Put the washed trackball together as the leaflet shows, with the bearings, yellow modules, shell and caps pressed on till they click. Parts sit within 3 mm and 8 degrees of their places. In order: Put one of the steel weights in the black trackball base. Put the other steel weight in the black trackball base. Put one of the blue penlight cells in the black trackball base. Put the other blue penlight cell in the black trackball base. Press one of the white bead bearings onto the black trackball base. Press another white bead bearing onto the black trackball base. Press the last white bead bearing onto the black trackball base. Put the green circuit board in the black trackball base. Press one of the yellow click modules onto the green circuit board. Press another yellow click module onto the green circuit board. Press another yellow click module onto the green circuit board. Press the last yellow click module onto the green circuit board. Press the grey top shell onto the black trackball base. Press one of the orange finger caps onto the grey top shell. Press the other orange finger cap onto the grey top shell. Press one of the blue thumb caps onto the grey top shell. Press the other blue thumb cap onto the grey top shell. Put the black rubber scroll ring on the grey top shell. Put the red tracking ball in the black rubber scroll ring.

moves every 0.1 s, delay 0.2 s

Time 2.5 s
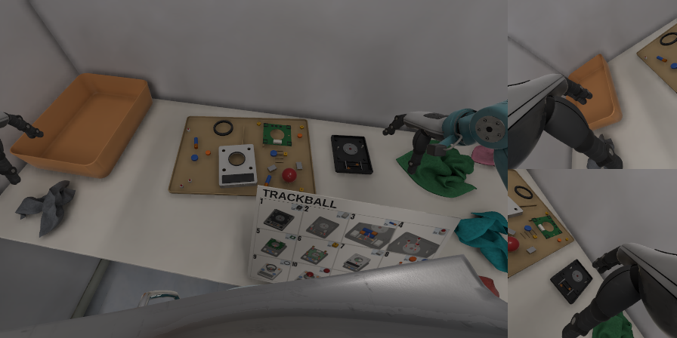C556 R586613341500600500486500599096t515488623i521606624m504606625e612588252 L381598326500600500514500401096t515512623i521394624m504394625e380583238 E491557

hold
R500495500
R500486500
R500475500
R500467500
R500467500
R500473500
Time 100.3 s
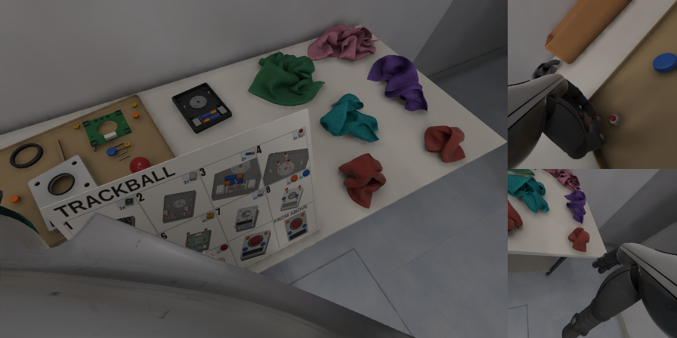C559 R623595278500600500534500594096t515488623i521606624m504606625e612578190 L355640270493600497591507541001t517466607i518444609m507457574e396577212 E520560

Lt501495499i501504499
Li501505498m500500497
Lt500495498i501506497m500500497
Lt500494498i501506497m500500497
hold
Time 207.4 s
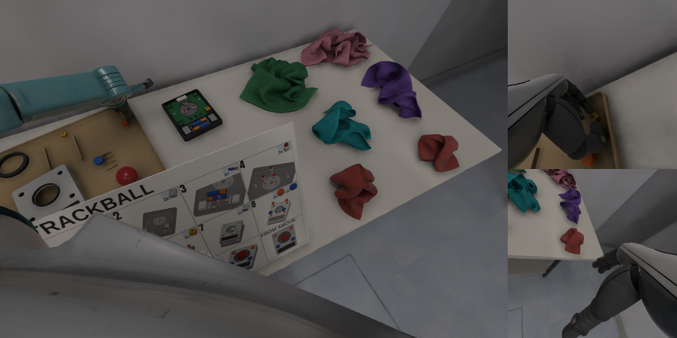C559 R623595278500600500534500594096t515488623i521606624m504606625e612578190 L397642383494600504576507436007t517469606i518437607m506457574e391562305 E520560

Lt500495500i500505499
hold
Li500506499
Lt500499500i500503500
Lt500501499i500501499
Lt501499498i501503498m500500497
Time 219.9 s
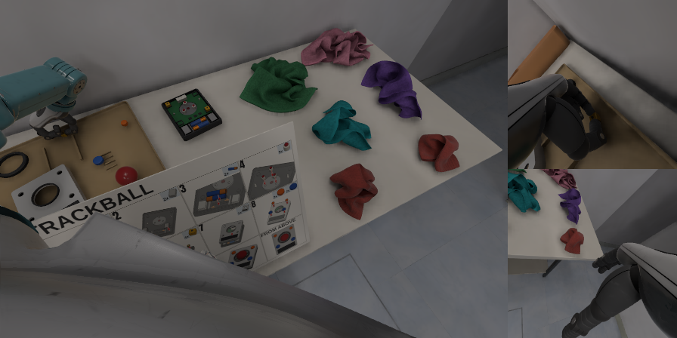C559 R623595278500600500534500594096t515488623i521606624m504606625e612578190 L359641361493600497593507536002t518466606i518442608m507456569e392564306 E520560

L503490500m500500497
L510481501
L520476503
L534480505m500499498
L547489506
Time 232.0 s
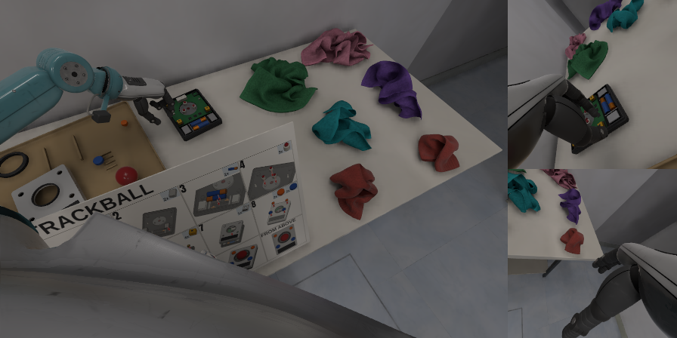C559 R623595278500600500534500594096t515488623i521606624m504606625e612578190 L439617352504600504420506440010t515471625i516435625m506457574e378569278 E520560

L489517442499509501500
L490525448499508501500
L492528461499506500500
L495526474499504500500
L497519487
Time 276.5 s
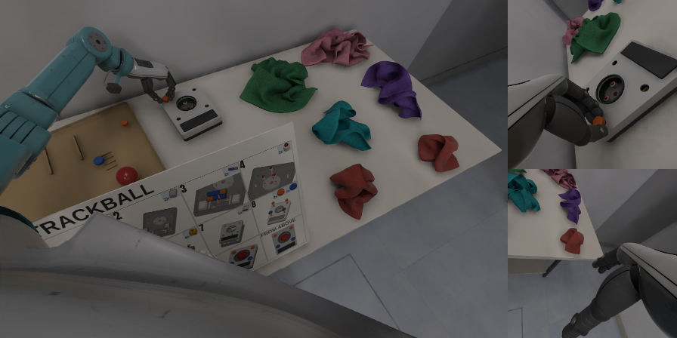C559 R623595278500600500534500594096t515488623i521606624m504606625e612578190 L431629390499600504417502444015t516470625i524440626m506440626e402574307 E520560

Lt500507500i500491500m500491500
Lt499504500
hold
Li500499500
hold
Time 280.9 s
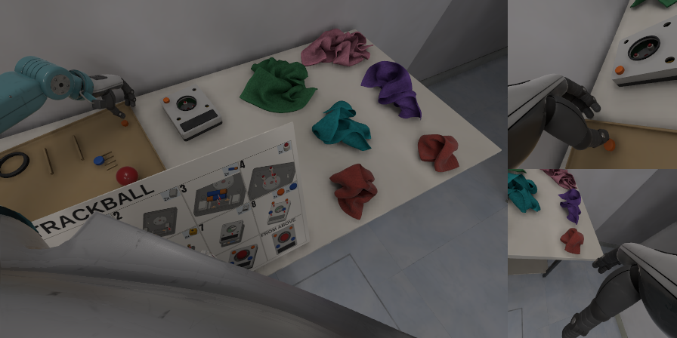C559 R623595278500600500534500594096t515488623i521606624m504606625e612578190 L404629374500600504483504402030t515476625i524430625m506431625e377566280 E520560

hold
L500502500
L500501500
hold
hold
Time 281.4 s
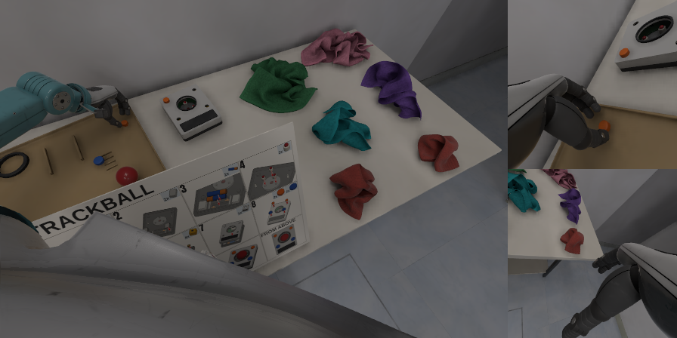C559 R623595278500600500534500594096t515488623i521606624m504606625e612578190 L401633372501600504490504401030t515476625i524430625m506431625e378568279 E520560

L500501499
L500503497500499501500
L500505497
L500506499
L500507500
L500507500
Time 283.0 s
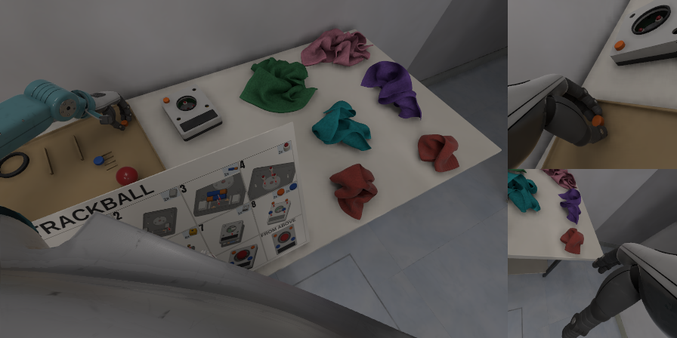C559 R623595278500600500534500594096t515488623i521606624m504606625e612578190 L401637371500600504490504401015t515468625i524438626m506438626e379570279 E520560

Lt500498499i500501499m500501499
Lt501494498i499502499m500502498
Lt501489496i499503498m500504497
Li499505499
Lt501490497i499505498m500505498
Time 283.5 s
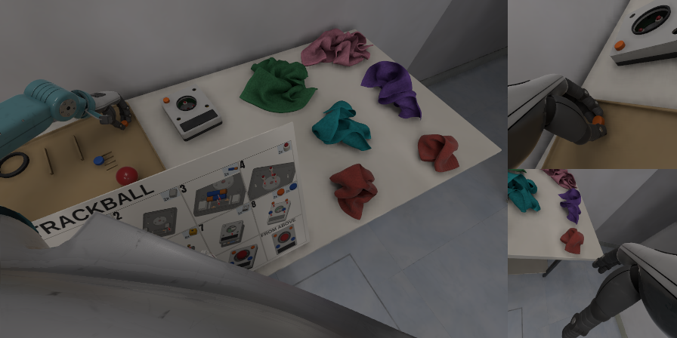C559 R623595278500600500534500594096t515488623i521606624m504606625e612578190 L401637371500600504490504401011t515466624i524440626m506440625e379570279 E520560

hold
hold
L500495500
L501488501
L507477504500502500500
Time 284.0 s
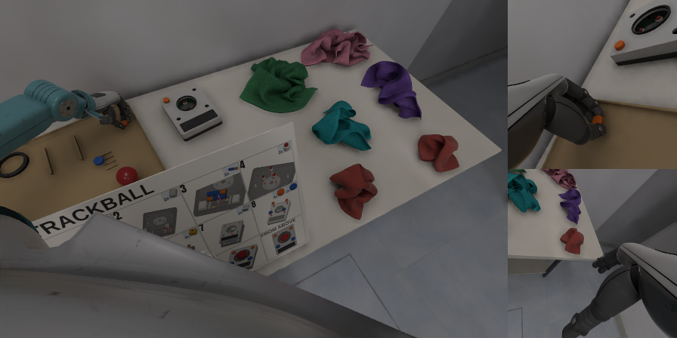C559 R623595278500600500534500594096t515488623i521606624m504606625e612578190 L401636371500600504490504401011t515466624i524440625m507440625e378570279 E520560

L514470509500505500500
L527474518500508500500
L538484525500512500500
L548493531500515500500
L553497534500517500500
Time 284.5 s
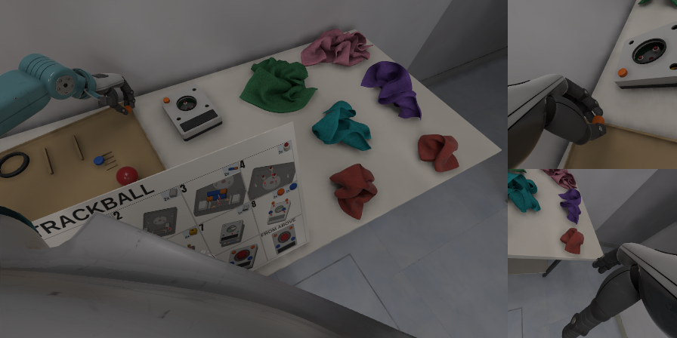C559 R623595278500600500534500594096t515488623i521606624m504606625e612578190 L412625379500600504479504402011t515466624i524440625m507440625e381568287 E520560

L556499535500518499500
L556499535500517499500
L552499533501516500500
L545499528501514500500
L531502519501510500500
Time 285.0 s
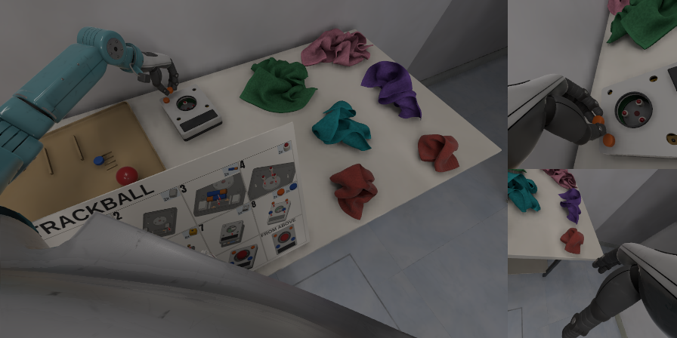C559 R623595278500600500534500594096t515488623i521606624m504606625e612578190 L441624397502600503450503414011t515466624i524440625m507440625e404575307 E520560

L518505512501506500500
L508506506
L502504502
L500503500
hold
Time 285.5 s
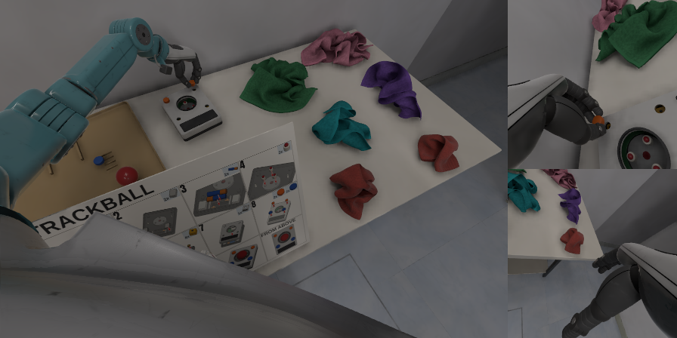C559 R623595278500600500534500594096t515488623i521606624m504606625e612578190 L450626403502600503441504419011t515466624i524440625m507440625e415575314 E520560

hold
hold
hold
L500501499500500502500
L501503499500499504500
L501505499
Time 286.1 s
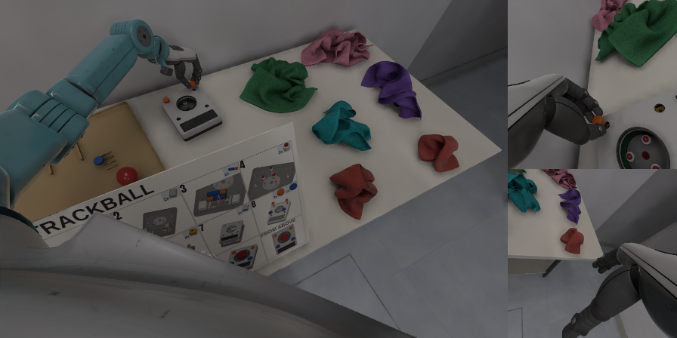C559 R623595278500600500534500594096t515488623i521606624m504606625e612578190 L450627402501600503441503419011t515466624i524440625m507440625e415575314 E520560

L501504500
L500504500
L500504500
L500504500
L500504500
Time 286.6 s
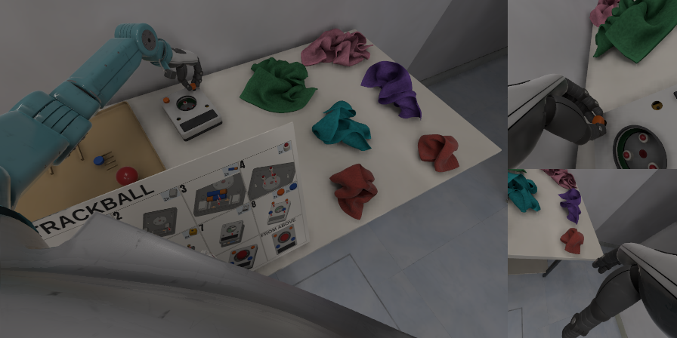C559 R623595278500600500534500594096t515488623i521606624m504606625e612578190 L450629402498600503442502419011t515466624i524440625m507440625e416576314 E520560

L500504500
L500504500
hold
L500500500
hold
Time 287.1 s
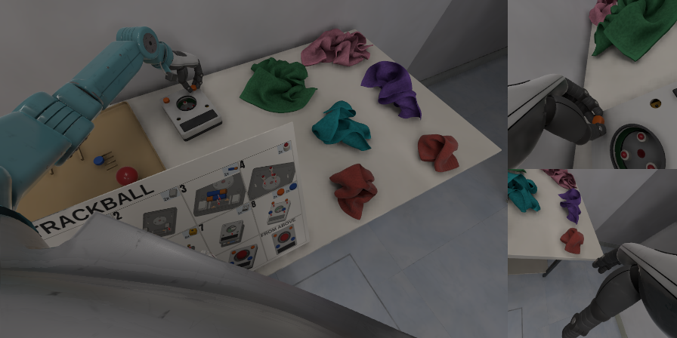C559 R623595278500600500534500594096t515488623i521606624m504606625e612578190 L450630403498600503442502419011t515466624i524440625m507440625e416576314 E520560

hold
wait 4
L500499500t501493498i499504499m499504499
Lt500498500i500501500m500501500
Lt500501500i500499500m500499500
Lt500501500i500499500
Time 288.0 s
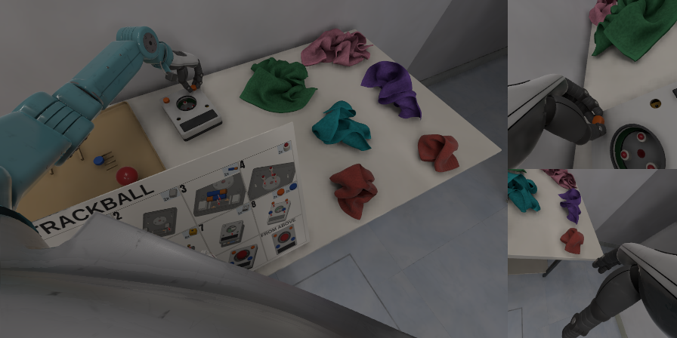C559 R623595278500600500534500594096t515488623i521606624m504606625e612578190 L450630402498600503442502419011t515466624i524440625m506440625e416576314 E520560

Lt500502500i500498500m500498500
Lt500502500i500497500m500497500
Lt500505500i500494500m500494500
Lt500507500i500493500m500493500
hold
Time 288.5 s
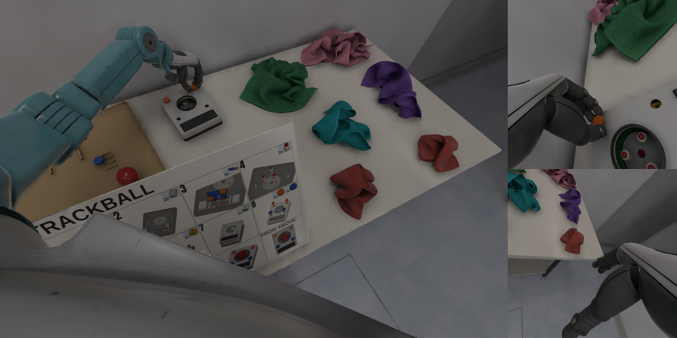C559 R623595278500600500534500594096t515488623i521606624m504606625e612578190 L450630402498600503442502419017t515469624i524437625m506437626e416576314 E520560

hold
hold
hold
L500499500
L500494500
L500489501
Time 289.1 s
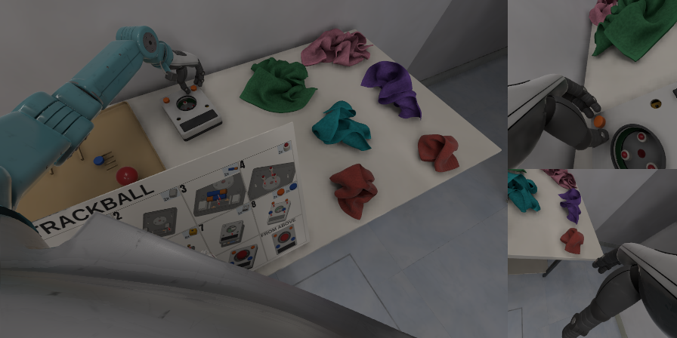C559 R623595278500600500534500594096t515488623i521606624m504606625e612578190 L450630402498600503442502419030t515475624i524431625m507430626e416576314 E520560

L503490505
L506495510
L508499512
L508501512
L505501507
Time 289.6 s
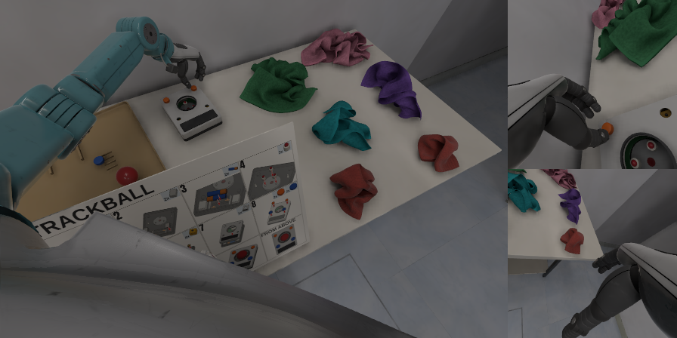C559 R623595278500600500534500594096t515488623i521606624m504606625e612578190 L453626406498600503442502419030t515475624i524431625m507430626e420573317 E520560

hold
hold
hold
L500502501
L500504502
L500505501
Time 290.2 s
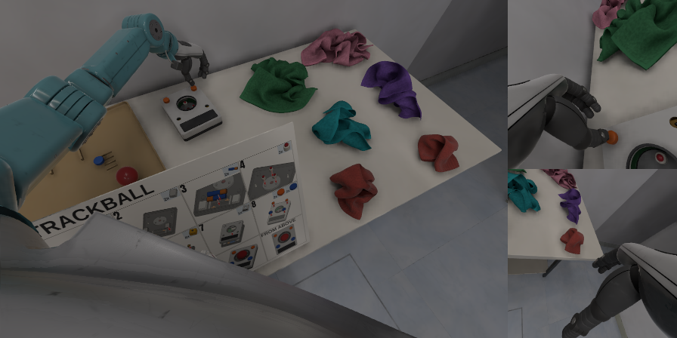C559 R623595278500600500534500594096t515488623i521606624m504606625e612578190 L454627408498600503442502419030t515475624i524431625m507430626e423572319 E520560

L500505500501500500500
L499506500
L499508500t501500500
hold
hold
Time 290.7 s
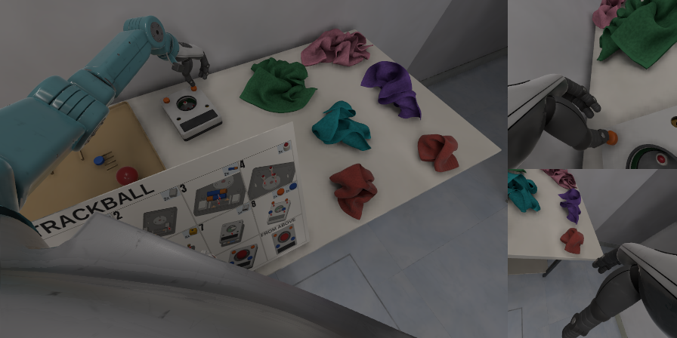C559 R623595278500600500534500594096t515488623i521606624m504606625e612578190 L454628409498600504442503419030t515476624i524431625m507430626e424572320 E520560

L500501500
hold
hold
hold
hold
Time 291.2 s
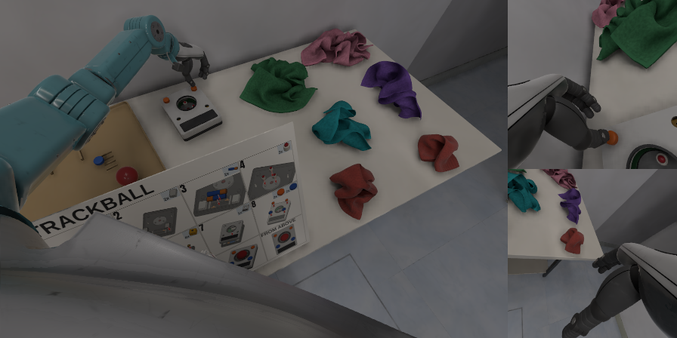C559 R623595278500600500534500594096t515488623i521606624m504606625e612578190 L454628408498600504442502419031t515476624i524431625m507430626e424572319 E520560

hold
L499497499
L497492497500501500500
L491485491500502500500
L485482482500504500500t500502500i500497500m500498500
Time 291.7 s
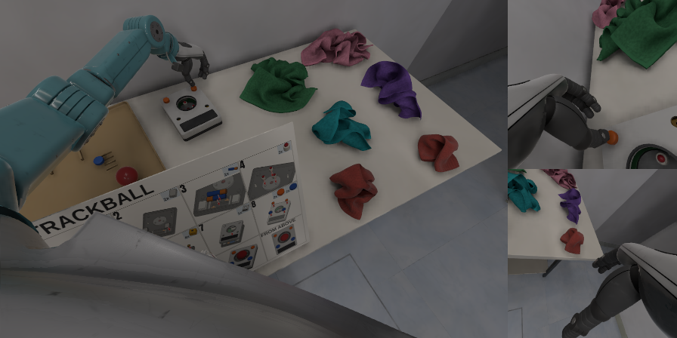C559 R623595278500600500534500594096t515488623i521606624m504606625e612578190 L453626408498600504441502419030t515476624i524431625m507430626e422572319 E520560

L474488471500506499500t500504500i500496500m500496500
L465496462499507499500t500503500m500497500
L459500455499508499500
L456500451499508499500
L455500450499506499500
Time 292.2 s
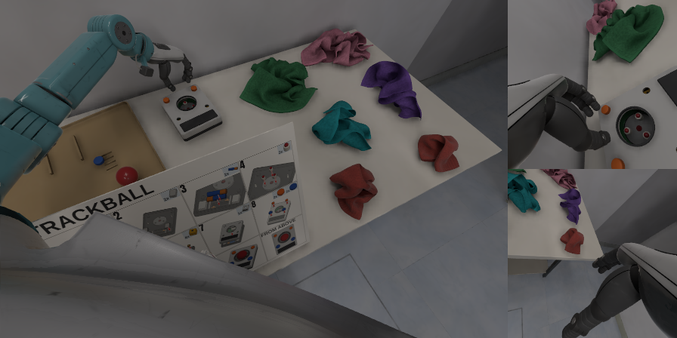C559 R623595278500600500534500594096t515488623i521606624m504606625e612578190 L439621391499600504433503426037t515479624i524427625m507427626e400574305 E520560

L456500452499504499500
L464500460e460465466
L471500468
L475500472
L476500471499501499500e486489473
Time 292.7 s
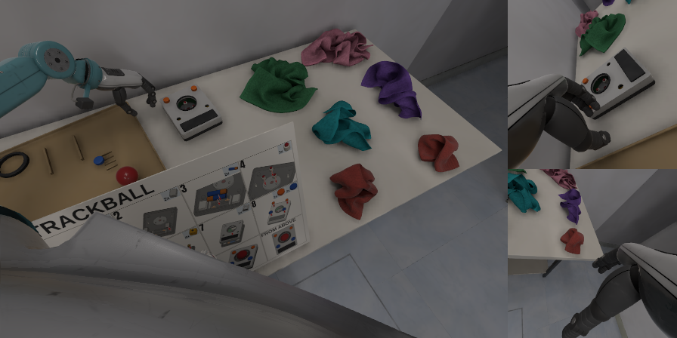C559 R623595278500600500534500594096t515488623i521606624m504606625e612578190 L418621368500600504428503430037t515479624i524427625m507427626e377560285 E520560

L474501469e492512463
L469502466e495519458
L466506464
L464513460499500500500
L467521463
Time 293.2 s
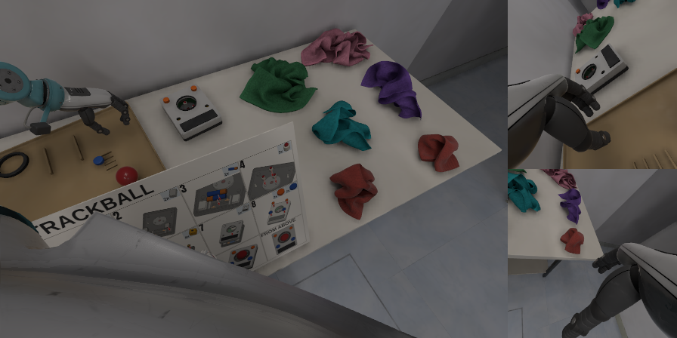C559 R623595278500600500534500594096t515488623i521606624m504606625e612578190 L403622351501600504428504431037t515479624i524427625m507427626e372563266 E520560

L476525472
L486523483
L493515492499500500500
L498508498
hold
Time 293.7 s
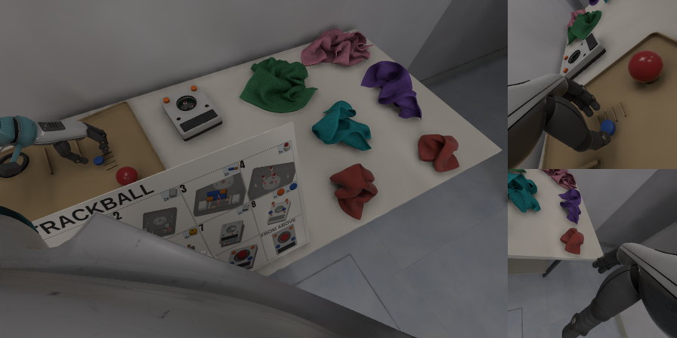C559 R623595278500600500534500594096t515488623i521606624m504606625e612578190 L392632339502600503428503431037t515479624i524427625m507427626e374569254 E520560

L500501500
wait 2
L500502499501499500500
L500503497502499500500
L500505498
L500507499
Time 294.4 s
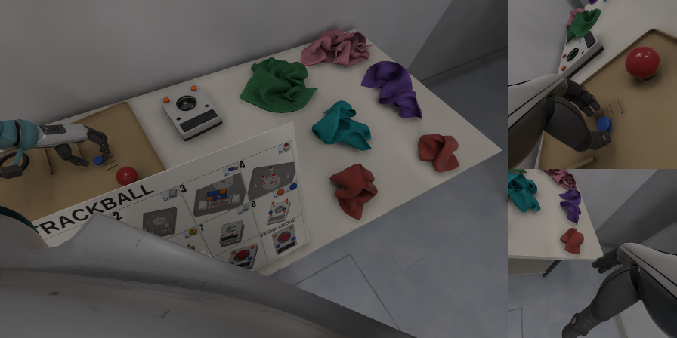C559 R623595278500600500534500594096t515488623i521606624m504606625e612578190 L392633338502600504428504430037t515479624i524427625m507427626e375570253 E520560

L500507500
L500507500
hold
hold
hold
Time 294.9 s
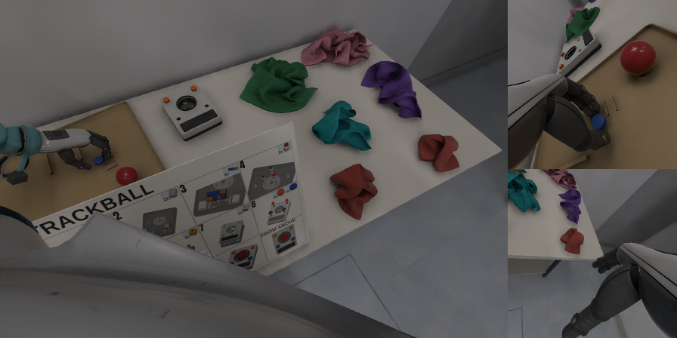C559 R623595278500600500534500594096t515488623i521606624m504606625e612578190 L392637338502600504428504430037t515479624i524427625m507427626e375571253 E520560

L500500500t500494500i500505500m500506500
hold
Lt500494500i500505500m500506500
Lt500495500i500505500m500506500
Lt500496500i500505500m500506500
Lt500496500i500505500m500506500
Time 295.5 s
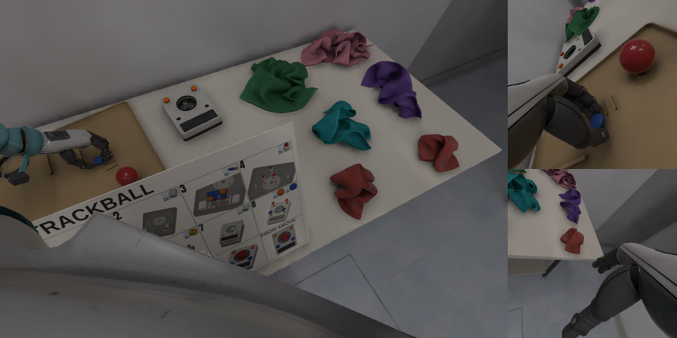C559 R623595278500600500534500594096t515488623i521606624m504606625e612578190 L392637338502600504429504430025t515473624i524432625m507433626e375571253 E520560

Lt500501500i500506500m500501499
Li500506500
Lt500497499i500501500m500503499
Lt500491498i499501499m500505499
Lt501489498m500505499
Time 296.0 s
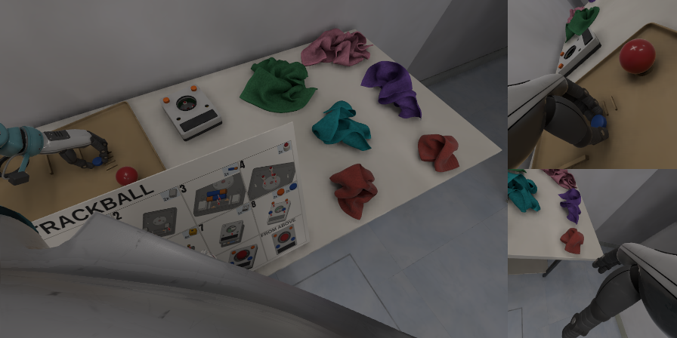C559 R623595278500600500534500594096t515488623i521606624m504606625e612578190 L392637338502600505429504430020t515473625i524439626m507437625e375571253 E520560

Li499502499
Li499503499m499505498
hold
L500499500t500491498m500506498
L500498500
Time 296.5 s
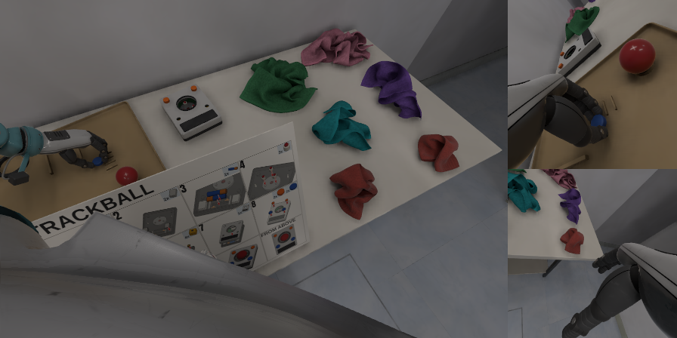C559 R623595278500600500534500594096t515488623i521606624m504606625e612578190 L392637338502600504429504430018t516471625i524438625m506437626e375571253 E520560

L500497500i500504499
L500497500
L501496501
L504490503t500490497
L510480507500501500500e494489505
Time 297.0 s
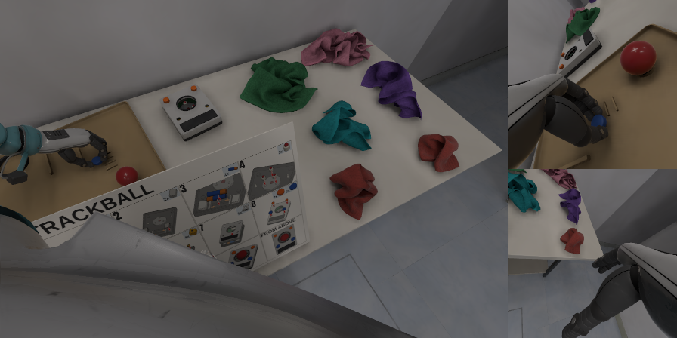C559 R623595278500600500534500594096t515488623i521606624m504606625e612578190 L392635338502600505429504430018t516471625i524439625m507438626e375571253 E520560

L521477514500502499500m499507497e493486513
L532483521499503499500e495489524
L541490528499504500500
L548496532500505500500t500489498
L548498532500505500500t500489497
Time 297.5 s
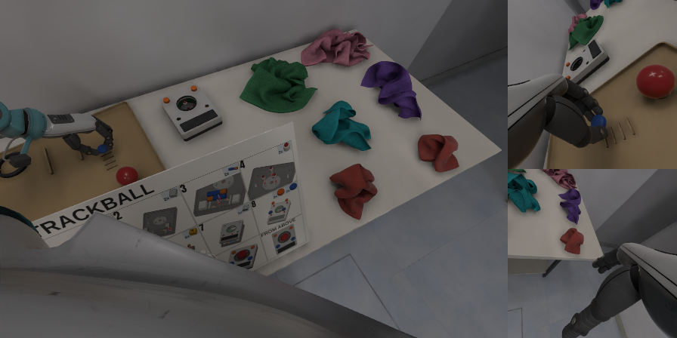C559 R623595278500600500534500594096t515488623i521606624m504606625e612578190 L403627345502600504426504433018t515471624i524439625m506438626e373565263 E520560

L545499530500505500500
L542500529500504499500
L544500530500504499500
L545500530500505499500
L539499525500504500500
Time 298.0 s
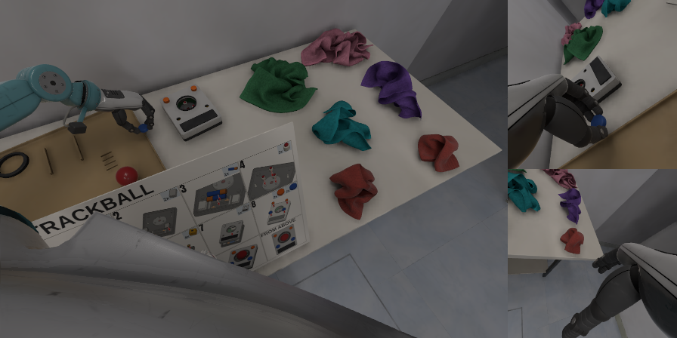C559 R623595278500600500534500594096t515488623i521606624m504606625e612578190 L427626361502600502421503439017t515471624i524439625m506438626e380567285 E520560

L530499518500503500500
L517499511
L508500506
hold
hold
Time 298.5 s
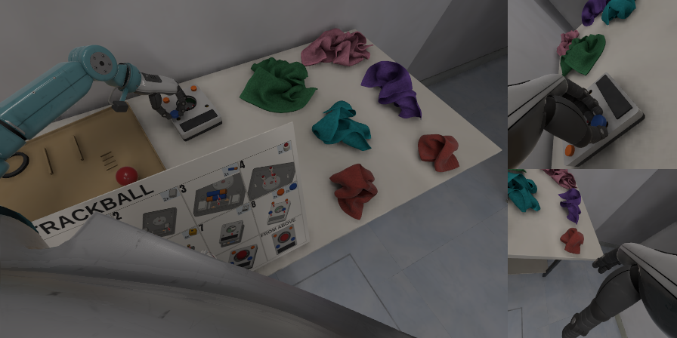C559 R623595278500600500534500594096t515488623i521606624m504606625e612578190 L443626371503600501417503444017t515471624i524439625m506438626e391575295 E520560

hold
L500501499501501499500
L500502498502501499500
L499503498
L499504499
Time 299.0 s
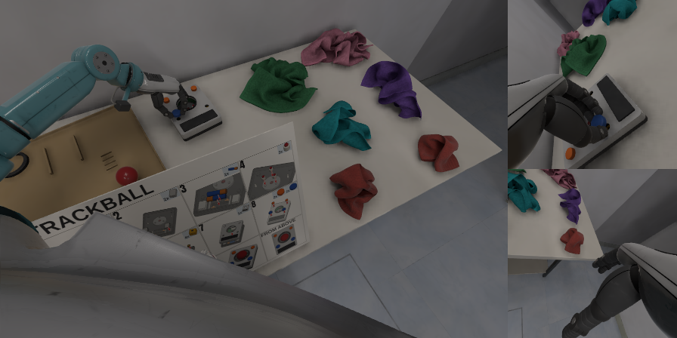C559 R623595278500600500534500594096t515488623i521606624m504606625e612578190 L443626372503600503417504444017t515471624i524439625m506438626e390575294 E520560

L500505500
L501505500
L500504500
L500504500
L500505500
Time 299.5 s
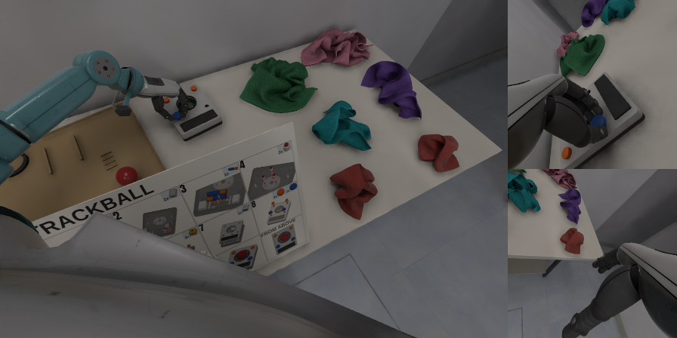C559 R623595278500600500534500594096t515488623i521606624m504606625e612578190 L443629371504600503417505444017t515471624i524439625m506438626e391576294 E520560

L500505500
hold
L500501500
L500500500
hold
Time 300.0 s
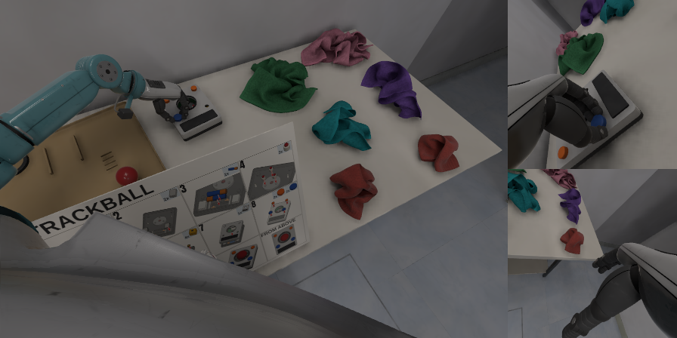C559 R623595278500600500534500594096t515488623i521606624m504606625e612578190 L443630371504600504417505444017t515471624i524439625m506438626e391576294 E520560

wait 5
L500499500t500492498i499503499m500506497
Lt500497499i500501499m500502499
Lt500501500i500499500m500499500
Lt500501500i500498500m500499500
Lt500502500i500498500m500498500
Lt500502500i500497500m500498500
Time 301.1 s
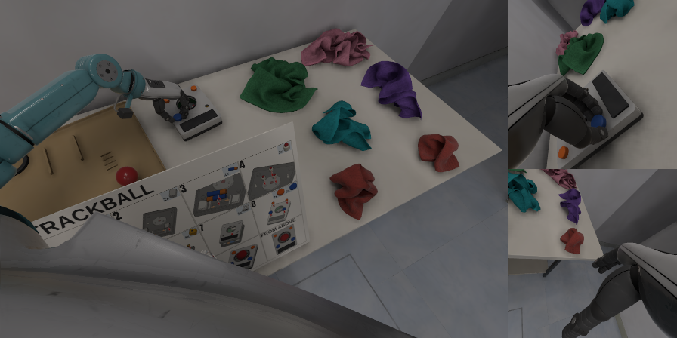C559 R623595278500600500534500594096t515488623i521606624m504606625e612578190 L443630371504600503417505444020t515472624i524437625m506436626e391576294 E520560

Lt500505500i500493500m500493500
Lt500507500i500491500m500491500
Lt500505500m500493500
hold
hold
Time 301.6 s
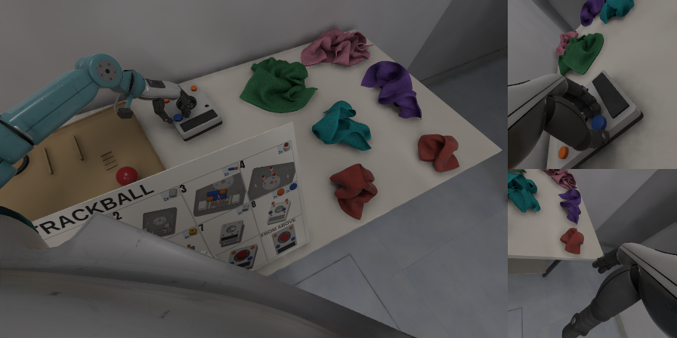C559 R623595278500600500534500594096t515488623i521606624m504606625e612578190 L443630371504600503417505444036t515479624i524428625m506427626e391576294 E520560

hold
L500499500
L500493500
L501487500
L505489504
L510495508
L513500510
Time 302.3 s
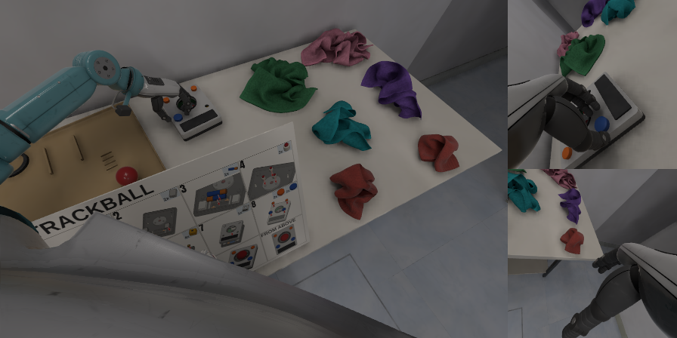C559 R623595278500600500534500594096t515488623i521606624m504606625e612578190 L444626372503600504417505444038t515479624i524427625m506427626e391575295 E520560

L512500510
L507501506
L502500502
hold
hold
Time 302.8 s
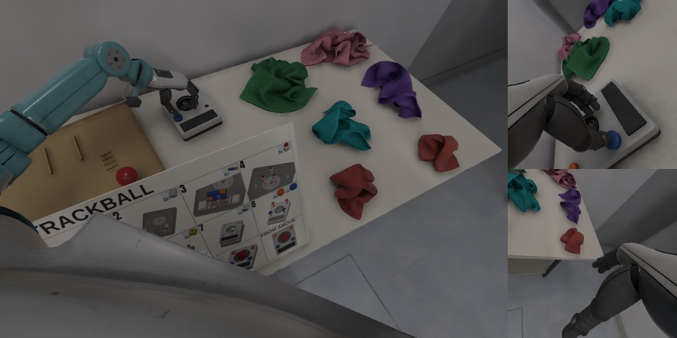C559 R623595278500600500534500594096t515488623i521606624m504606625e612578190 L449626376503600503417505444038t515479624i524427625m506427626e395577299 E520560

L500501501
L500503501
L500505501
L500505500
L500505500
L500507500
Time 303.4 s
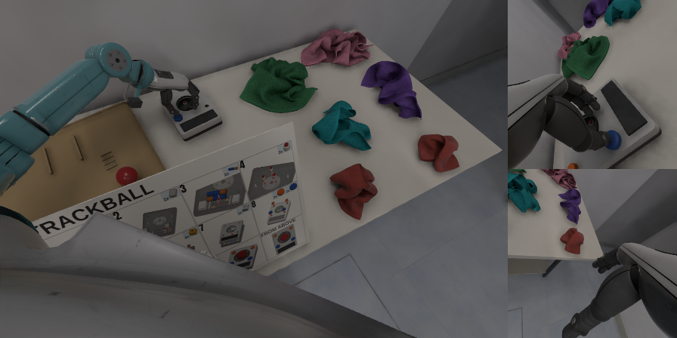C559 R623595278500600500534500594096t515488623i521606624m504606625e612578190 L449627376504600504417505444038t515480624i524427625m506427626e396577299 E520560

L500508499500501500500
hold
L500501500500500500500
hold
hold
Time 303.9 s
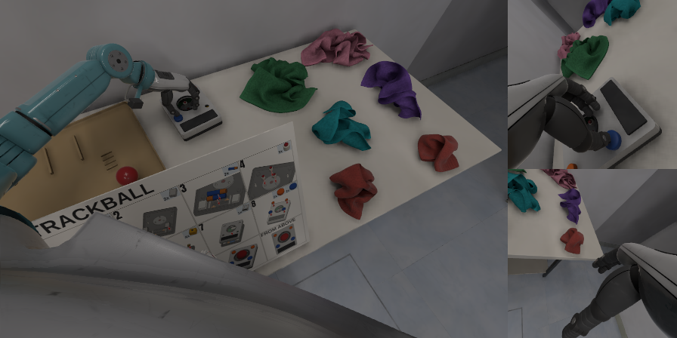C559 R623595278500600500534500594096t515488623i521606624m504606625e612578190 L449628376503600504417505445038t515480624i524427625m506427626e396577299 E520560

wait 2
Lt500499500
L500500499
L499497499
L497494498500498499500
L492492494500494499500
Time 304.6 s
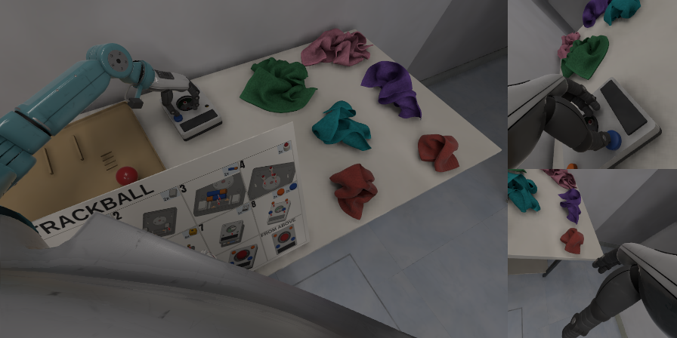C559 R623595278500600500534500594096t515488623i521606624m504606625e612578190 L449627376503600504417505445038t515479624i524427625m506427626e396577299 E520560

L483494487500488500500
L471497479500480500500
L463499473500474500500
L462500471500473500500e465469467
L466501472499474500500e474476467
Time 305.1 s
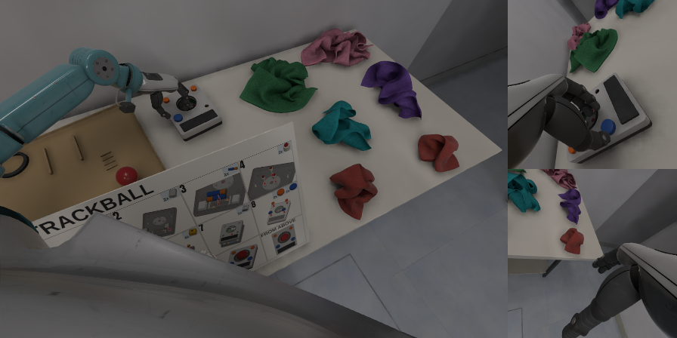C559 R623595278500600500534500594096t515488623i521606624m504606625e612578190 L439625369503600504432505427037t515479624i524427625m506427626e382570287 E520560

L465502471499473499500e484495460
L460502468499470500500e493514449
L455502465499467500500
L450501463499465500500
L448502461498463500500
